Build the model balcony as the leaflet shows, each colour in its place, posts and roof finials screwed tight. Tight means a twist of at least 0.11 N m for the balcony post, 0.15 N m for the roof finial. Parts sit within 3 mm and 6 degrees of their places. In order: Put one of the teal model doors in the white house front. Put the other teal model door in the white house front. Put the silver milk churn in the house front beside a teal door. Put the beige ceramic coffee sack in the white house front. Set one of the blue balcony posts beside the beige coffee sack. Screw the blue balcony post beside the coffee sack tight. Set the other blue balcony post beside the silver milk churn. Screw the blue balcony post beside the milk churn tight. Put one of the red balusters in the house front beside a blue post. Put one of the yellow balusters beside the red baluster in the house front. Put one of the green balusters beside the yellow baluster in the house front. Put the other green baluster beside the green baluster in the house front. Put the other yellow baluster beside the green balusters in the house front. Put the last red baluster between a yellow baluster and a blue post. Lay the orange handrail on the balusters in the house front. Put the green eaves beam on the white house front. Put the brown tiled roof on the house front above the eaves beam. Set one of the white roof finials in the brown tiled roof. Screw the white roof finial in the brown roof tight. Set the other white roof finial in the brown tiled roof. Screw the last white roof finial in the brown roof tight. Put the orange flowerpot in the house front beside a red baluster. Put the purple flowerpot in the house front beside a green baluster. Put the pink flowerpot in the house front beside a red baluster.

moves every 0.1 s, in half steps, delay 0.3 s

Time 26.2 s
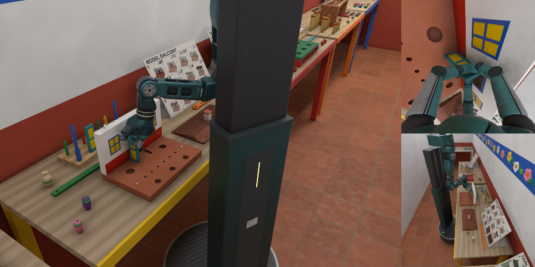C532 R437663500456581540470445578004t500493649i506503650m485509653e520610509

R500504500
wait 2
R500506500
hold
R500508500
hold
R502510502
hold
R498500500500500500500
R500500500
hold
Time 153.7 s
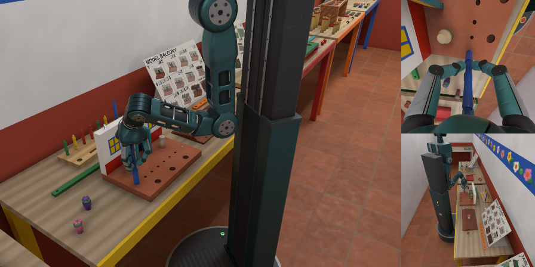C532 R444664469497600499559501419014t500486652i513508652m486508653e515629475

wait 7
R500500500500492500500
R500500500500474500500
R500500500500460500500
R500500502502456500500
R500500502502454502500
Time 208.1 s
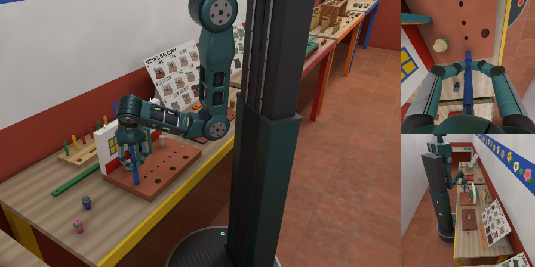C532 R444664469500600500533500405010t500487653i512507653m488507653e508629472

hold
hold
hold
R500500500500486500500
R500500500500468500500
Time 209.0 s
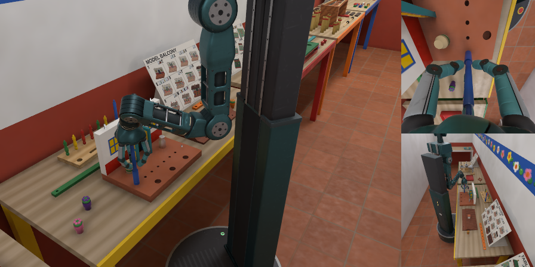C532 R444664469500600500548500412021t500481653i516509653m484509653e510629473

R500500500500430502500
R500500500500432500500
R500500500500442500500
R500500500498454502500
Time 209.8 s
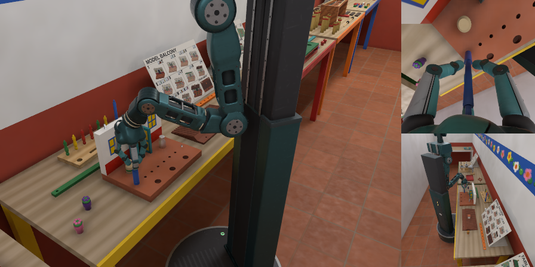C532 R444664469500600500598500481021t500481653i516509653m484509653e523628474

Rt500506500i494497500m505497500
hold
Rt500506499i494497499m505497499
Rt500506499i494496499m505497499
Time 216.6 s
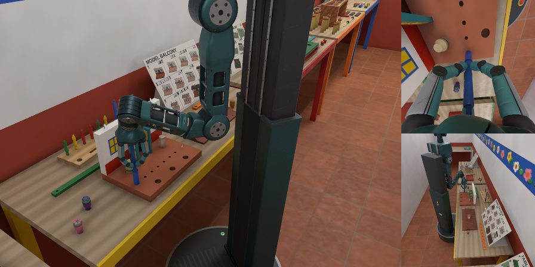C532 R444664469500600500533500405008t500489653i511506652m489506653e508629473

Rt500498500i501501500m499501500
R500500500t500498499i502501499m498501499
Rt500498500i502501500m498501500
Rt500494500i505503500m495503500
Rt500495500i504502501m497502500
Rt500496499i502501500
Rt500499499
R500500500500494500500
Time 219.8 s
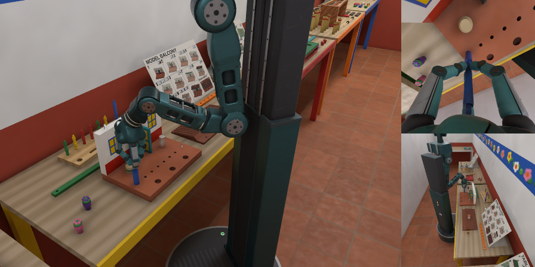C532 R444664469500600500598500483010t500488653i511507653m487507653e523627474

R500500500502556500500
R500500500500556500500
R500500500500556500500
R500500500500554500500
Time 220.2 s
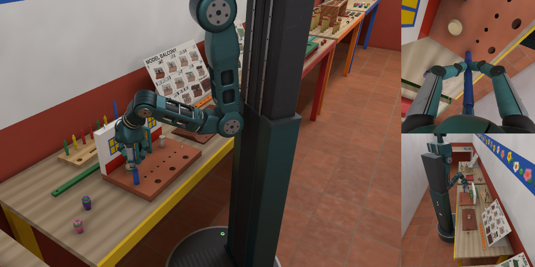C532 R444664469500600500586500450008t500489652i511506652m489507652e520628475

R500500500500554500500
R500500500500552498500
R500500498500544498500
R500500498500532500500t500504498i496498498m505497497
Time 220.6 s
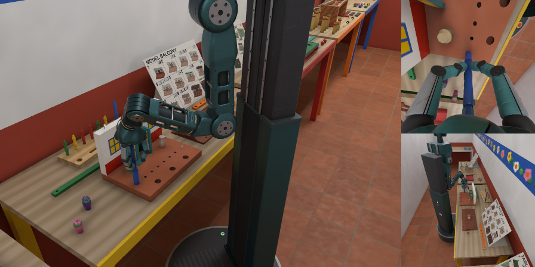C532 R444664469500600500558500419008t500489652i511506652m489507652e514629474

Rt500501500i499500500m501500500
Rt500499500i501500500m499500500
R500500500500500498500t500498500i501501500m499501500
Ri502501500m498501500
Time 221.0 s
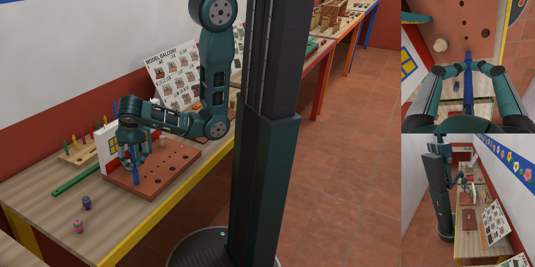C532 R444664469500600500534500406008t500488652i511506652m489507652e508629473

Rt500498500i502501500m498501500
Rt500496500i503502500m497502500
Rt500496500
hold
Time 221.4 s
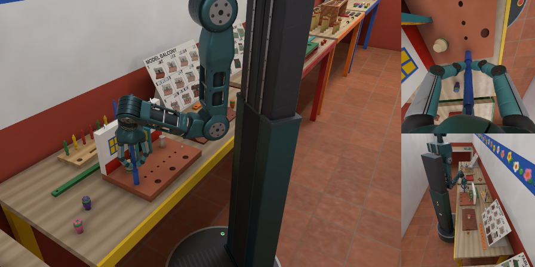C532 R444664469500600500532500405013t500486652i513507652m487508653e508629472

hold
R500500500500494500500t500499500
R500500500500478500500
R500500500500460500500
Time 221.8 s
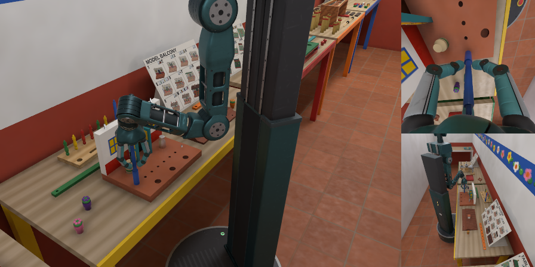C532 R444664469500600500532500405019t500482653i515509652m484509653e508629472

R500500500500444500500
R500498500500434500500i501500500
R502500500500430502500
R502500500500430502500
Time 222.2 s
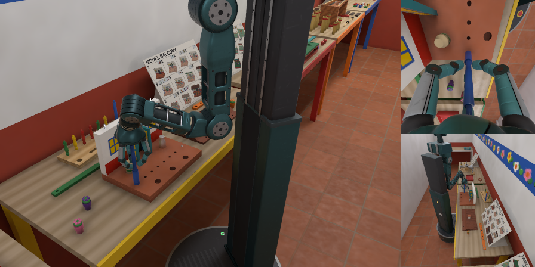C532 R444664469501600500552500415020t500481653i516509652m484509653e510629473

R500500500500432500500
R500500500500436500500
R500500502498446502500
R500500502498462502500
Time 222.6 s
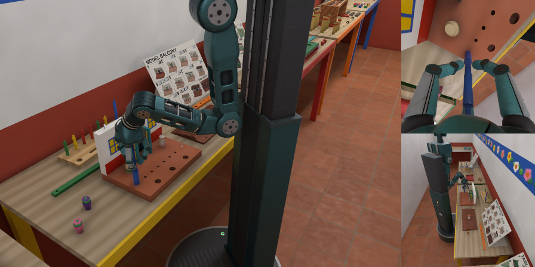C532 R444664468501600501588500452020t500481653i516509652m484509653e518628475

R500498502500482500500
R500498500500496500500
hold
Rt500505500i496498500m504497500
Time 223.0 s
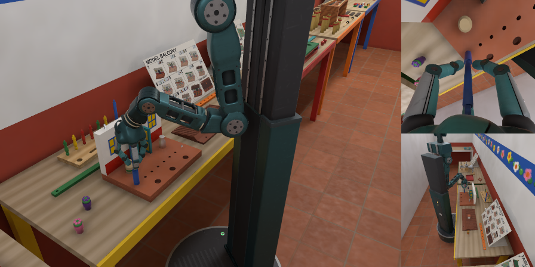C532 R444664469500600500599500484020t500481653i516509652m484509653e523627474

Rm505497500
Rt500505500i496498500m505497500
Rt500505500i496498500m505497500
Rt500505500i496498500m501499499
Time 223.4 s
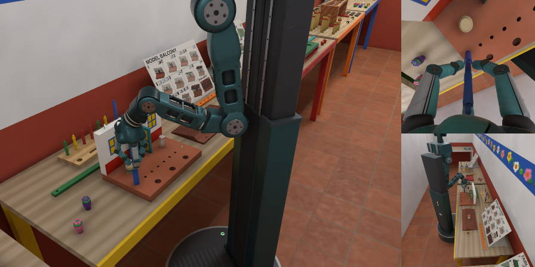C532 R444664469500600500599500486017t500484653i515509652m486508653e523627474

Rt500500499i496497500
R500502502500504500500t500503498i497498498m506497497
R500502500500518500500t500507496i493496495m510494495
R500500500500532500500m511493495
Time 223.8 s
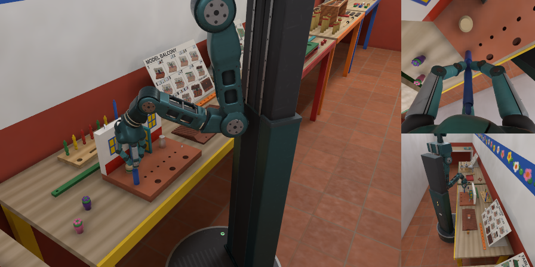C532 R444664469500600500599500486010t500488654i512507653m488507653e523627474

R498500500500546500500i493496496m510494495
R498500500500554500500
R500500500500556500500
R500500500502556500500t500508497i492495496m511494495
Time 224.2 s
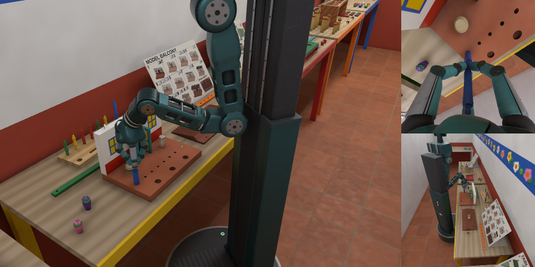C532 R444664469500600500595500469008t500488652i511506652m489506653e522628475

R498500500502556498500t500507497i493496496m509494495
R498500500500556498500
R500500500500554500500i492495495m511493494
R500500500500552500500t500508496i490495495m512493494
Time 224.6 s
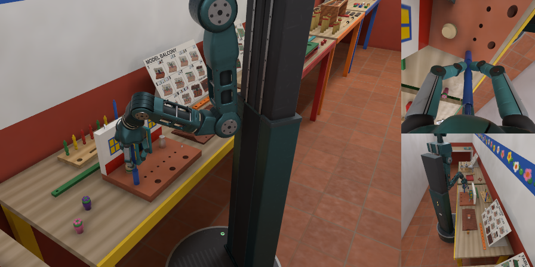C532 R444664469500600500577500437008t500488652i511506652m489506653e517628475

R498500500500544498500t500507496i492495495m510493494
R498500500500530498500t500507497i492496496m510494495
R498500500500514500500t500508496i491495495m511493494
Ri490494494m512493493
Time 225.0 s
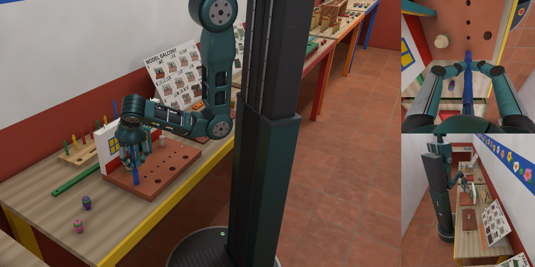C532 R444664469500600500542500409008t500488652i511506652m489506653e510629473

Rt500509496i489494494m512492493
Rt500508496i491495495m511493494
Rt500505498i494497497m506496497
Rt500501500i499499500m501499500
Rt500499500i501500500m499500500
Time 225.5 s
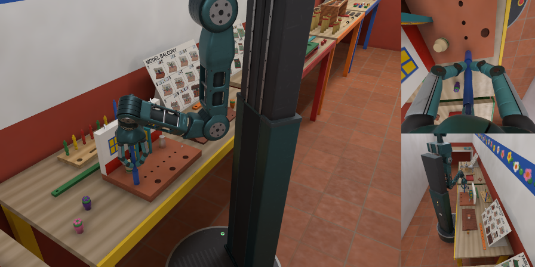C532 R444664469500600500532500405007t500488652i511506652m489506653e508629472

Rt500498500i501501500m499501500
Rt500498499i502501499m498501499
Rt500497499i502501499m498501499
Rt500495500i504502500m495503500
R502500500i504502500m496502500
Ri502501500
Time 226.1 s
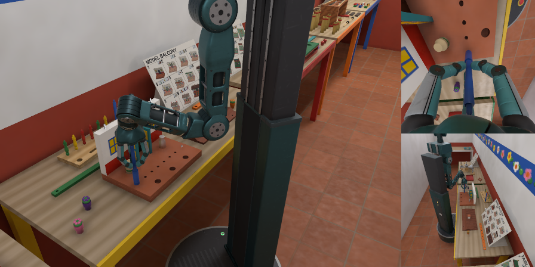C532 R443664469500600500533500405013t500486652i513508652m487507653e508629472

hold
R500500500500494500500
R500500500500478500500
R500500500500460500500
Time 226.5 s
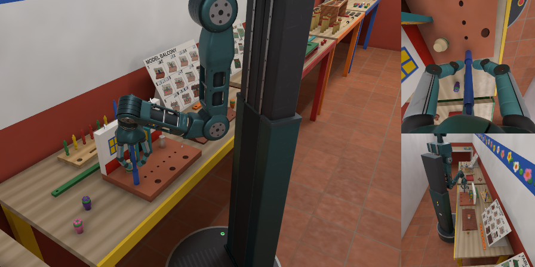C532 R444664469500600500533500405021t500481653i517510652m484509653e508629472

R500500500500444500500
R500500500500434500500
R502500500500432500500
R502500500500432502500
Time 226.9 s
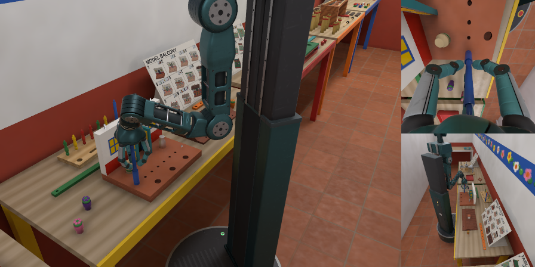C532 R443664468500600500552500415021t500481653i517510652m483510653e510629473

R500498500500432502500
R500500502500436500500
R500500502500446500500
R500500500500462500500
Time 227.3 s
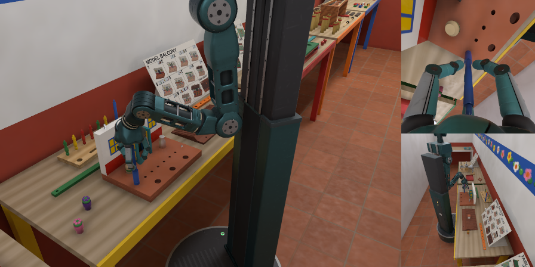C532 R444664468500600501588500452021t500481653i517510652m483510653e518628475

R498500500498482502500
hold
R500500500500500500500
Rt500505500i497498501m504497500
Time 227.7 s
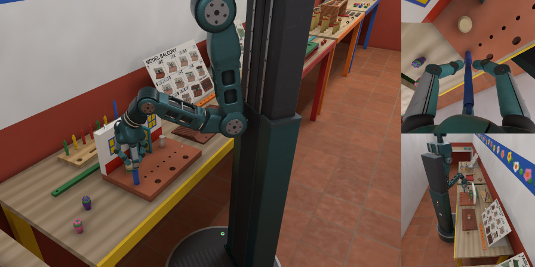C532 R444664469500600501599500484021t500481653i517510652m483510653e523628474

Rm505497500
Rt500505500i496498500m505497500
Rt500505500i495497500m505497500
Rt500505500i495497500m501499500
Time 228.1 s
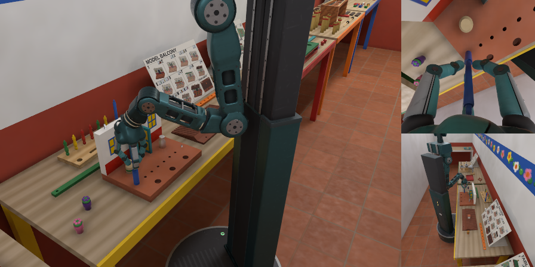C532 R443664469500600500599500486018t500484653i516509653m485509653e523628474

Rt500503500i495497500
R500500500500504500500t500503498i496498497m506497497
R500500500500518500500t500506496i492496494m511494494
R500500500500532500500t500507496
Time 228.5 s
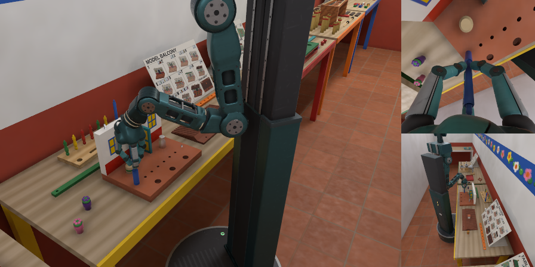C532 R443664469500600500599500486010t500488653i512507653m488507654e523628474

R500500500500546500500
R500500500500554500500t500506497i492496496
R500500500500556500500
R500500500500556500500
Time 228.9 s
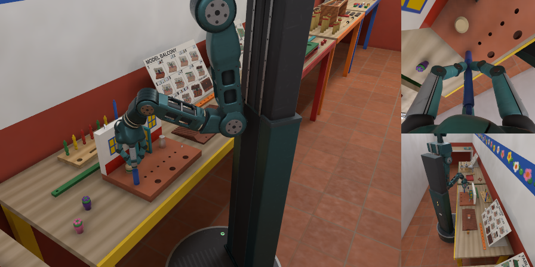C532 R443664469500600500595500469008t500489652i511506652m489506653e522628475

R500500500500554500500
R500500500500554498500
R500498500500556498500
R500498500502552498500
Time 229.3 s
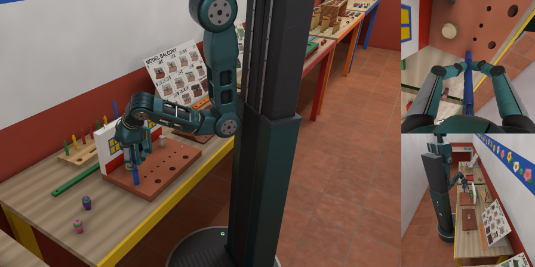C532 R444664469500600500574500433008t500489652i511506652m489506653e517628475

R500498500502544500500
R500498500500532500500t500504498i495497497m505497497
Rt500501500i499500500m501499500
Rt500499500i501500500m499500500
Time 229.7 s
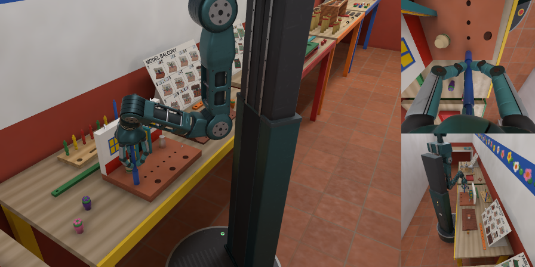C532 R444664469500600500542500409008t500489652i511507652m489506653e510629473

Rt500498500i501501500m499501500
R500500500t500498499i502501499m498501499
Rt500497500i502501500m498501500
Rt500495500i504502500m496502500
Ri503502500m497502500
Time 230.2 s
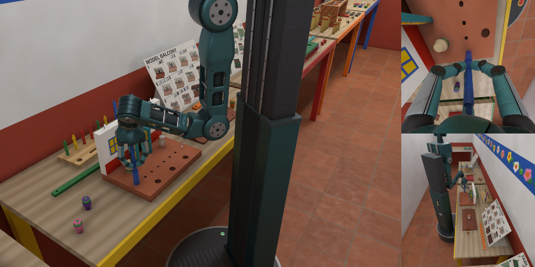C532 R444664469500600500532500405011t500487653i513507653m488507653e508629472

Ri502501500
hold
R500500500500494500500
R500500500500478500500
